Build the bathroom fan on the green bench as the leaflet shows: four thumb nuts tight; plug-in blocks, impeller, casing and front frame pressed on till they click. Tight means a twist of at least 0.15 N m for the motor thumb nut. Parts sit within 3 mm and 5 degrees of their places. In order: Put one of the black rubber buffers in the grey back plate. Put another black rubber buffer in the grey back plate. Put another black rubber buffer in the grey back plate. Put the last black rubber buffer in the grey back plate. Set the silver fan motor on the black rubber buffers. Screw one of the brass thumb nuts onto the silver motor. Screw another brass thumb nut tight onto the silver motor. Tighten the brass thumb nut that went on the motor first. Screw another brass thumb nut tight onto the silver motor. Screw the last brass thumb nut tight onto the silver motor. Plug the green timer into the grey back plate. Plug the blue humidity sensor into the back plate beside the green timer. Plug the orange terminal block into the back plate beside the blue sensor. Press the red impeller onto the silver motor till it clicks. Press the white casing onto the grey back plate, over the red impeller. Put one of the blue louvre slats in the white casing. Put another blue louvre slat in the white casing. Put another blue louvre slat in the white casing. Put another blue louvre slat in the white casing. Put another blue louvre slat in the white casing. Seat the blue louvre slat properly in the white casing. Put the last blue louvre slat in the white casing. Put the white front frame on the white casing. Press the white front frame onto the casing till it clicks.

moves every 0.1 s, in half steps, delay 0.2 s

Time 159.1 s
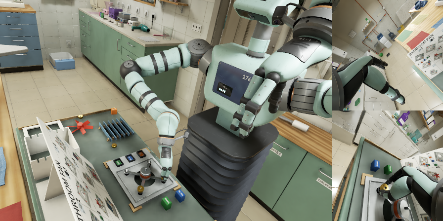C530 R515649390501600501491501400007t514526604i512554606m506538553e471584469 L533534315500600499576501565081t513510603i518411604m503410605e616526329

R503498503499574502500
R503498503501574503500e545550463
R502496505501572503500t500514495
R503498503501572503500
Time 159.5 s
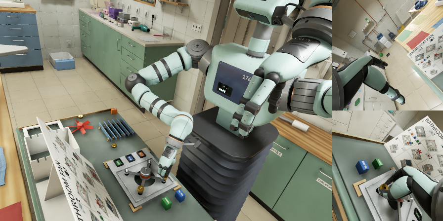C530 R515649390501600500440500420007t515526604i513554606m506538553e478596464 L533534315500600499576501565081t513510603i518411604m503410605e616526329

R503498503501566503500e554548471
R503496503499540502500
hold
hold
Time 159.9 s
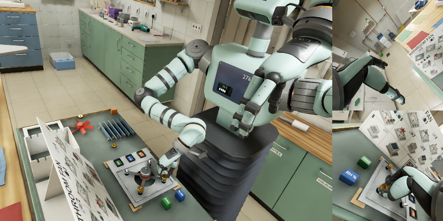C530 R515649390500600500408500461007t514526604i513554606m506538553e489607457 L533534315500600499576501565081t513510603i518411604m503410605e616525329

hold
R501496503500500500500
hold
hold
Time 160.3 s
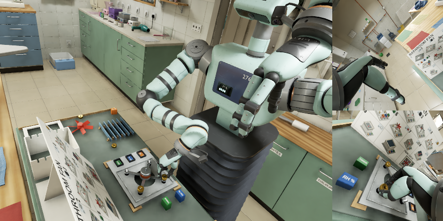C530 R515649390500600500406500467007t514526604i513553606m506538553e491608457 L533534316500600499576501565081t513510603i518411604m503410605e616525329

Rt499514496
Rt500511497i503484495
R500498504500492500500t500504499i501494499
R502498505502482501500t501500500i500501500
R500498504502450501500t500499500
R500498504500414500500t500498500i500501500e432436536
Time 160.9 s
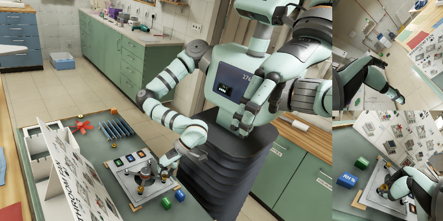C530 R515649390500600500407500463008t514526604i513554606m506538553e490607457 L533534316500600499576501565081t513510603i518411604m503410605e616525329

R499496502498394499500t499497500i500501500
R499496502501390498500t499494500i500504499m500500501
R501496503501390498500t499496500m500499504e448416538
R501496503499390497500i500502499m500498506
